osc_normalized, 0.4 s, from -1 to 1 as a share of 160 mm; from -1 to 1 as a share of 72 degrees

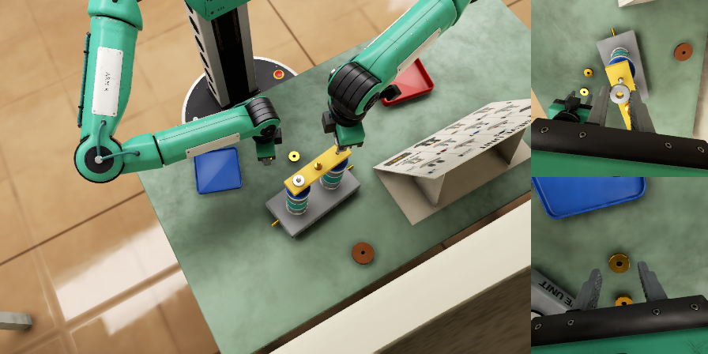R 421 -130 48, 0 0 -100, -91 41 0, 50. L 580 -22 290, 0 0 -100, 93 -36 0, 27. Base. Camera 875 -342 1155, -33 15 -93, 51 86 -5

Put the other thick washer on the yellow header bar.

[-0.001, -0.002, -0.014, 0.000, 0.000, 0.000, 0.09, 0.006, -0.006, -0.079, 0.000, 0.000, 0.000, 0.75, 0.000, 0.000, 0.000]
